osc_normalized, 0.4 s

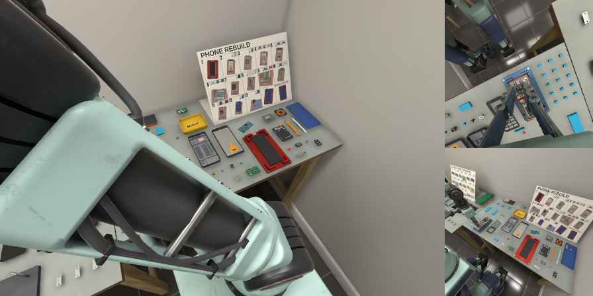R 315 145 61, 0 0 -100, 22 98 0, 22. Base. Camera -13 101 660, 55 -28 -78, -45 -89 0

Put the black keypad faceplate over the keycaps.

[0.039, -0.062, 0.001, 0.002, 0.001, -0.433, 0.63, 0.000, 0.000, 0.000]
